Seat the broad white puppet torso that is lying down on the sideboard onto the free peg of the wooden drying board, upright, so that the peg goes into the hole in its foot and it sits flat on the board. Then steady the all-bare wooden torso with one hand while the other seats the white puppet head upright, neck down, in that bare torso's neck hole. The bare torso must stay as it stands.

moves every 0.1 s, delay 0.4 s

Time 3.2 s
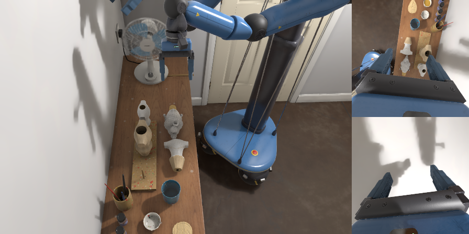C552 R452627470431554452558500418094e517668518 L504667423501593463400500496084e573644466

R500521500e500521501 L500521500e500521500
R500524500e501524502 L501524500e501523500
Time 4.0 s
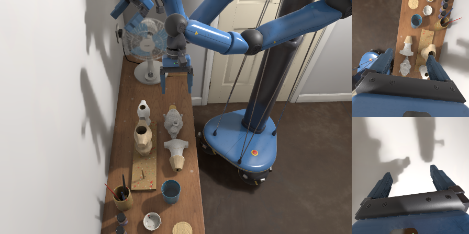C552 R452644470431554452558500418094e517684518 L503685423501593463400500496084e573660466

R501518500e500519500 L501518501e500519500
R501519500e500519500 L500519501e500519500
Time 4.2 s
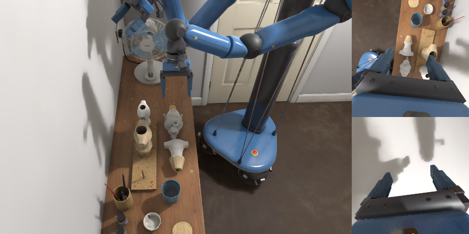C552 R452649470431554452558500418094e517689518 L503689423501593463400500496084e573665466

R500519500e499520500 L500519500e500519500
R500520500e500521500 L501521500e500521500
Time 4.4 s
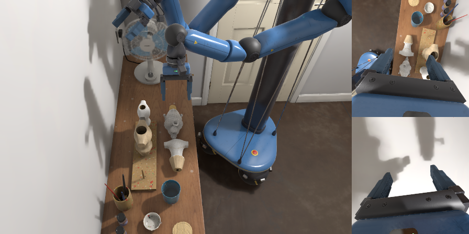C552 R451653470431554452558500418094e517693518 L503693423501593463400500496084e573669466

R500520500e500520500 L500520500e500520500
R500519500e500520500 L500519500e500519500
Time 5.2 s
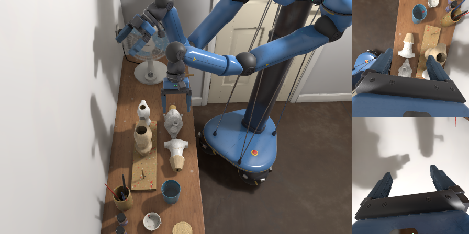C552 R452670470431554452558500418094e517711518 L503710423501593463400500496084e573687466

R501520500e500521500 L500520501e500521500
R500522500e500522501 L500522500e500522500
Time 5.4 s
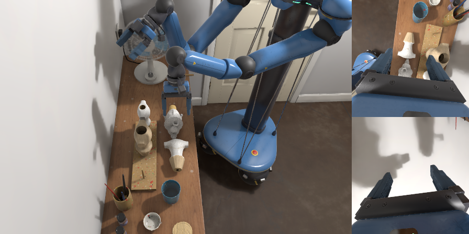C552 R452676470431554452558500418094e517716518 L504716423501593463400500496084e573692466

R500520500e500521500 L501521500e500521500
R500520501e500520501 L501520500e500521500
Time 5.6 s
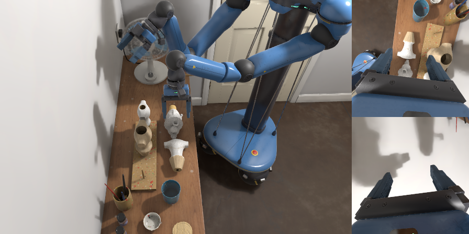C552 R452680470431554452558500418094e517720518 L503720423501593463400500496084e573696466

R501519500e500520500 L500519500e500519500
R501520500e500520500 L500520500e500520500
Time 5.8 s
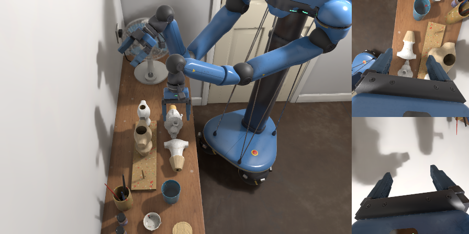C552 R452685470431554452558500418094e517725518 L503725423501593463400499496084e573700466

R500520500e500520500 L500520500e500520500
R500519500e499519500 L501519500e500520500
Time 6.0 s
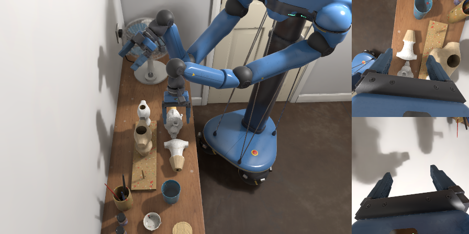C552 R452689470431554452558500418094e517729518 L503729423501593463400500496084e573705466

R500518500e499519500 L500518500e500519500
R501520501e500520500 L500520500e500520500
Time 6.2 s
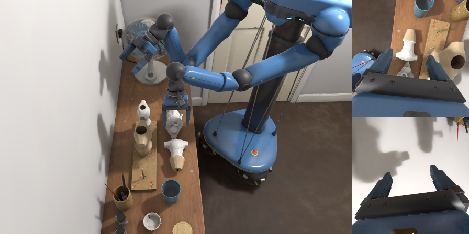C552 R452694470431554452558500418094e517734518 L503734423501593463400500496084e573710466

R501521501e500521501 L500521501e500521500
R500520500e500521500 L501520501e500521500
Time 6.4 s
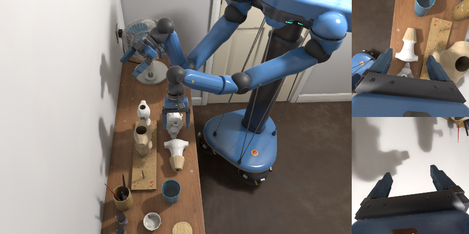C552 R452698470431554452558500418094e517738518 L503738423501593463400500496084e573714466

R500519500e499519500 L500519500e500520500
R500520500e500520500 L500520500e500520500
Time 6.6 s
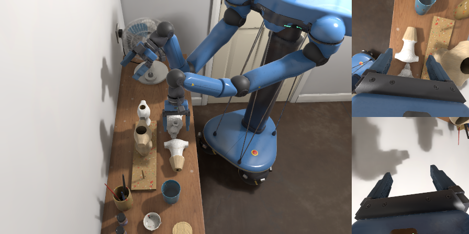C552 R452703470431554452558500418094e517743518 L503743423501593463400500496084e573718466

R500519500e500520500 L501519500e500520500
R500519500e500520500 L501519500e500520500
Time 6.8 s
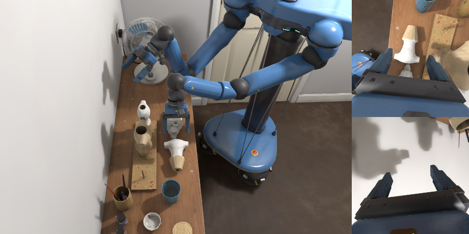C552 R452707470431554452558500418094e517747518 L503747423501593463400500496084e573723466

R501518500e499519500 L500518500e500519500
R501515500e498517499 L500515500e499517500
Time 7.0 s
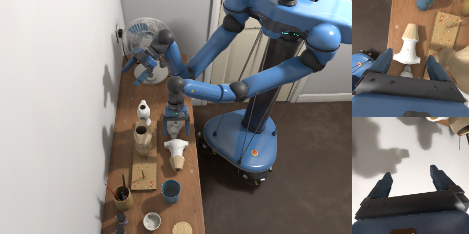C552 R452712470431554452558500418094e517752518 L503752423501593463400500496084e573728466

R500512500e497513499 L500512500e499514500
R500509500e499510500 L500509500e499510500
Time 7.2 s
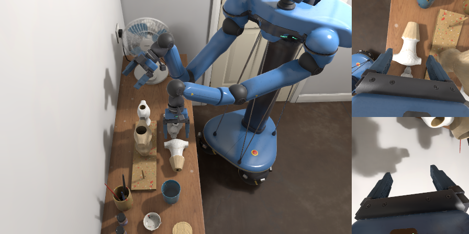C552 R451716470431554452558500418094e517756518 L504756423501593463400500496084e573732466

R501506501e500506500 L501506501e500506500
hold
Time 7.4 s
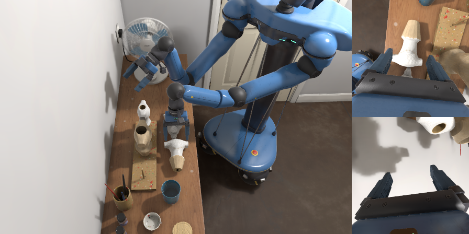C552 R452720470431554452558500418094e517761518 L503760423501593463400500496084e573736466

hold
R500500500 L500500500
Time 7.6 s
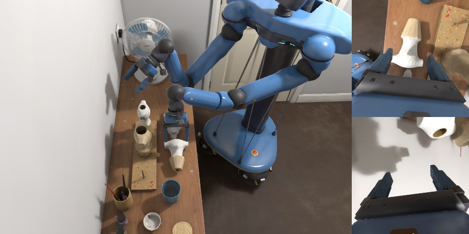C552 R451723470431554452558500418094e516764518 L503763423501593463400500496084e573740466

hold
hold
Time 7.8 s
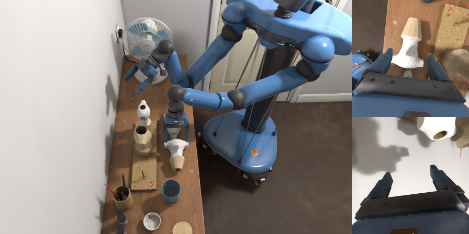C552 R452723470431554452558500418094e516765518 L504764423501593463400500496084e573741466

L501507497500500500503
L501516494
L501524490
L501528488500500500495
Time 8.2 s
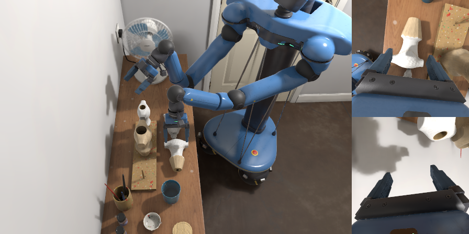C552 R452723470431554452558500418094e516765518 L503764423501593463400500496084e573741466

L501529488
L500527489
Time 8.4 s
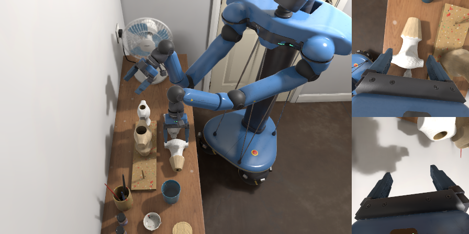C552 R452723470431554452558500418094e516765518 L503764423501593463400500496084e573742466

L500521492500500500506
L501517494
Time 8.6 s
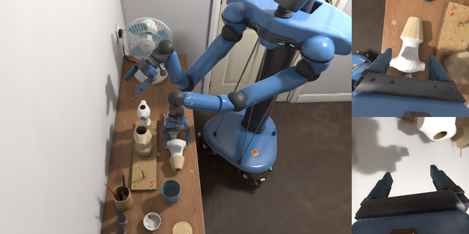C552 R452723470431554452558500418094e516765518 L504770420501593463400500496087e574744465

L501513495
L500509496
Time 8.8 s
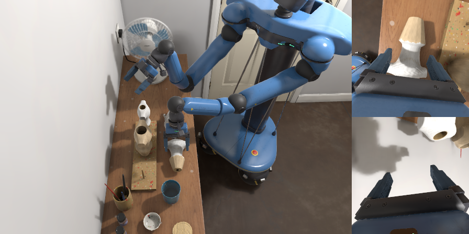C552 R452723470431554452558500418094e516765518 L504777417502593463400500496086e575746464

L500504498
hold
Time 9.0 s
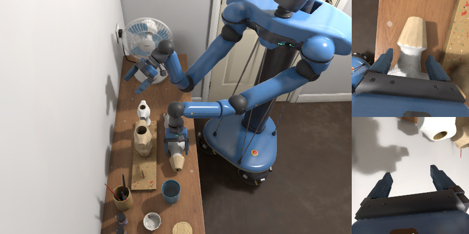C552 R452723470431554452558500418094e516765518 L504781415502593463400500496082e576747463

L500500500499500501460
L500500500499500501460
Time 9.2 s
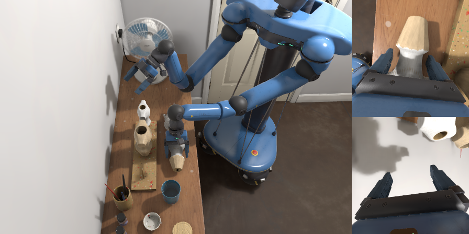C552 R452723470431554452558500418094e516765518 L504785414502593463400500496082e576748463

L500500500500500500460
hold
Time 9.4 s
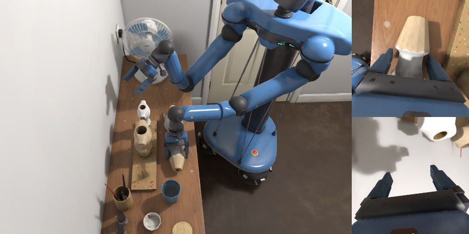C552 R452724470431554452558500418094e516765518 L504786414502593463400500496082e576748462

L500499500500500500460
L500499500500500500460
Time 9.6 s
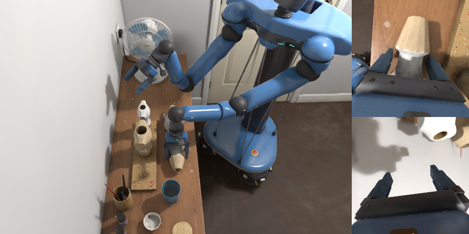C552 R452723470431554452558500418094e516765518 L504786414501593462400500496082e577749462

L500499500500500500490
L500499501500500500490
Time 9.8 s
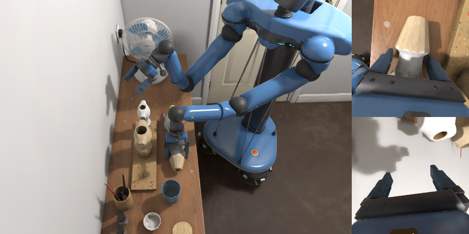C552 R452724470431554452558500418094e516765518 L504786414501593462400499496082e577749463

L501499501500500500490
hold
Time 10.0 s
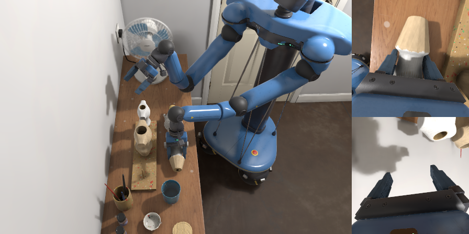C552 R452724470431554452558500418094e516765518 L504786414501593462400500496061e577749462

hold
hold
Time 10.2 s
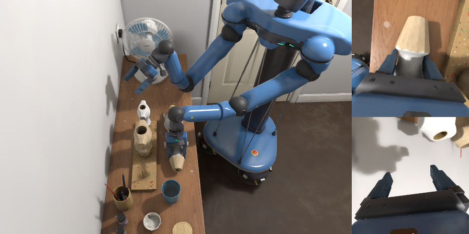C552 R452724470431554452558500418094e516765518 L504786414501593462400500496061e577748462

L500499500
hold
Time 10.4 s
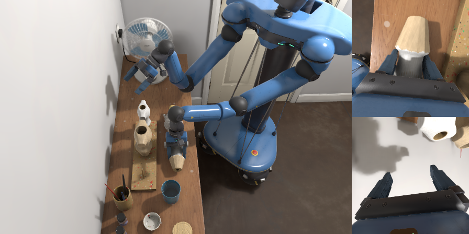C552 R452724470431554452558500418094e516765518 L504786414501593462400500496061e577749463

hold
hold
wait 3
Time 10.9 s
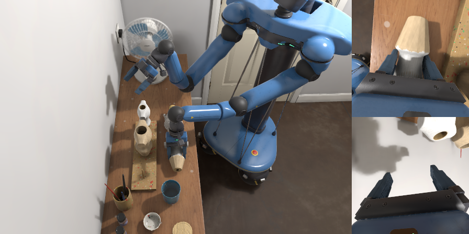C552 R452724470431554452558500418094e516765518 L504786414501593462400500496061e577748463

hold
L499486496500499502500
L498472490499498505500
L497460486499496509500
L495455483499494512500
L492451481499491516500
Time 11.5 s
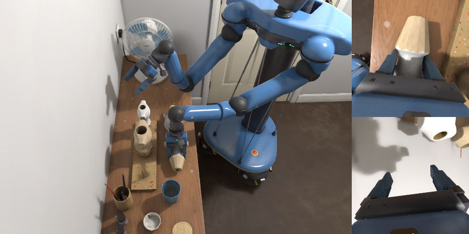C552 R452724470431554452558500418094e517765518 L504786414501593463400500496061e577748463

L489451480500488519500
L486457481501486521500
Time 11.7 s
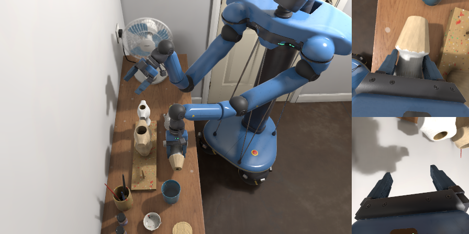C552 R451724470431554452558500418094e516765518 L503778411497592462400494493061e576747461

L484462483503485522500
L483468486504486522500
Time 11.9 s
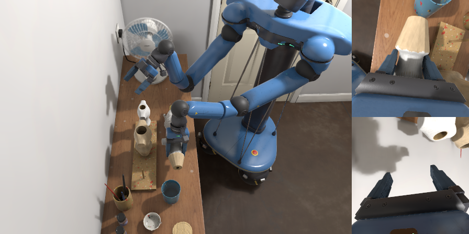C552 R452724470431554452558500418094e516765518 L502767407490591461402484488061e576744459

L482473487505486522500
L481477488506486522500
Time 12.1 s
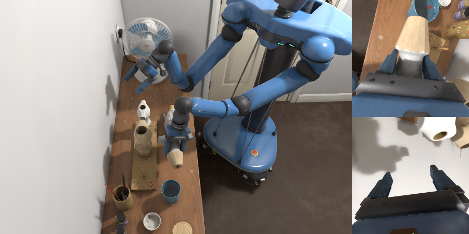C552 R452724470431554452558500418094e517765518 L499757402480589459407469478061e576741456

L481480490508486522500
L481482492509486522500
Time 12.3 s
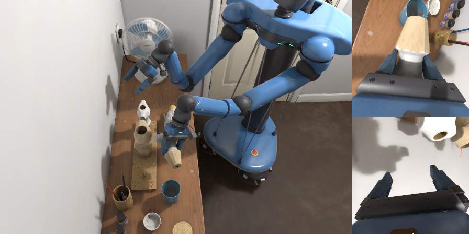C552 R452724470431554452558500418094e517765518 L496751400472587459414458470061e577737454

L481484493510487521500
L481487493511487521500
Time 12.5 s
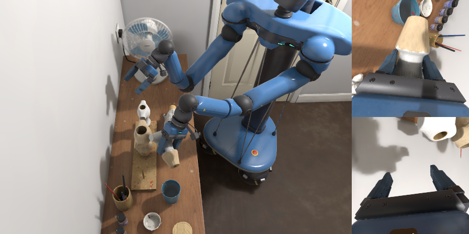C552 R452724470431554452558500418094e517765518 L491744396460582459430444456061e577735452

L481489494512488521500
L482491495513488521500
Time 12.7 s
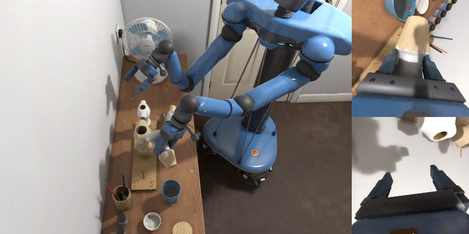C552 R452724470431554452558500418094e517765518 L487740394451577459445436446061e577734451

L483493495514488520500
L484495495515489520500
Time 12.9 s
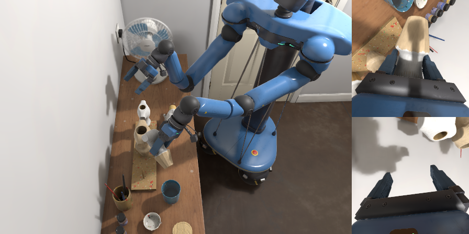C552 R452724470431554452558500418094e517765518 L483737392444572459462434436061e578732449

L484496496515490520500
L485499496516490519500
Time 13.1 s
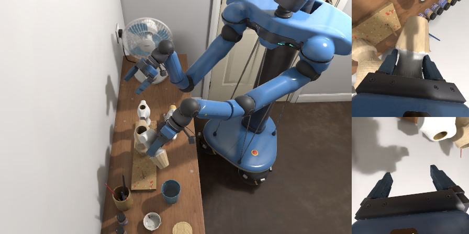C552 R452724470431554452558500418094e517765518 L478735391436566461479436426061e578732448

L485503496517490519500
L486506496517491519500
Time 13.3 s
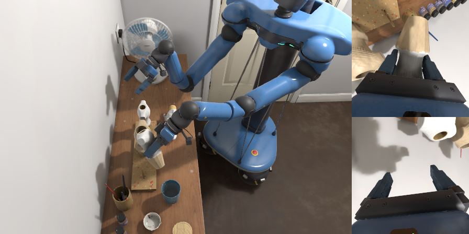C552 R452724470431554452558500418094e517765518 L474733389430561461495442418061e578732448

L488510496517491518500
L491514497515492516500
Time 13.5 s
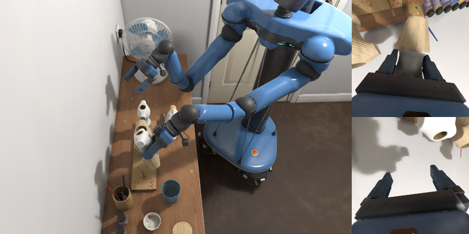C552 R452724470431554452558500418094e517765518 L472733389426555462507450414061e579732447

L493516497513494514500
L496517498509495510500
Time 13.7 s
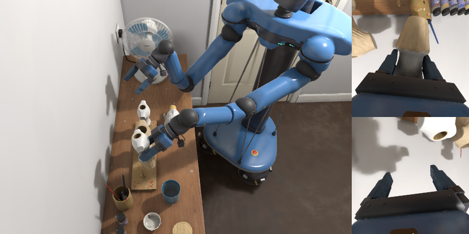C552 R452724470431554452558500418094e517765518 L467734387420548463523468408061e579733447

L498514499506497506500
L499508500503499503500
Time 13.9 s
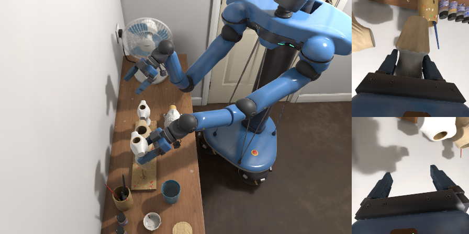C552 R452724470431554452558500418094e517765518 L465736386417541464532483407061e580735446

L500502500
hold
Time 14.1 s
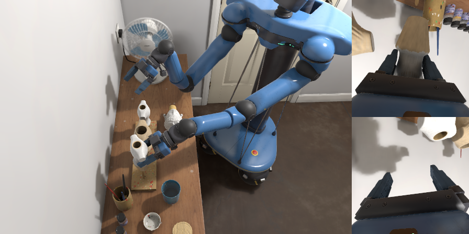C552 R452724470431554452558500418094e517765518 L463740386414537464537495407061e580738447

hold
hold
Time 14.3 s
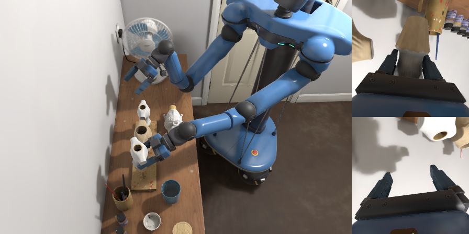C552 R452724470431554452558500418094e517765518 L463744385414535463539500408061e581740447

L501500500
L501501500
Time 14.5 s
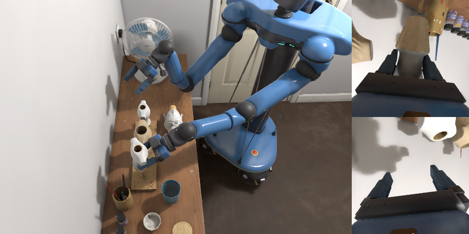C552 R452724470431554452558500418094e517765518 L463744385414534463539500408061e581740447

L501502500
L501503500
L500504500
L500504501
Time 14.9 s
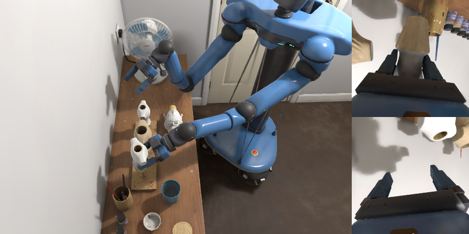C552 R452724470431554452558500418094e517765518 L463744385414534463539500408061e581740447

L501504501
L501505501
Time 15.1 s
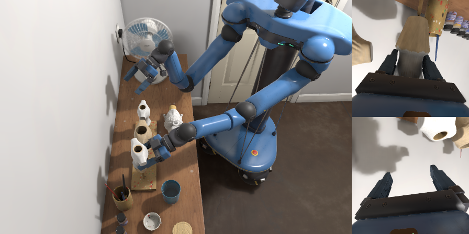C552 R452724470431554452558500418094e517765518 L463745385414535463539500408061e581741447

L500504500
L500504500
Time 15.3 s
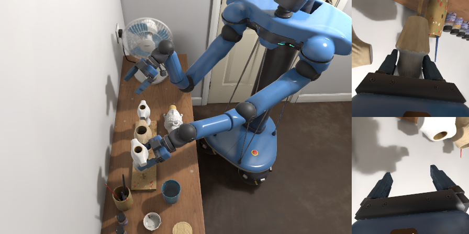C552 R452724470431554452558500418094e517765518 L463745385414534463539500408061e581741447

hold
hold
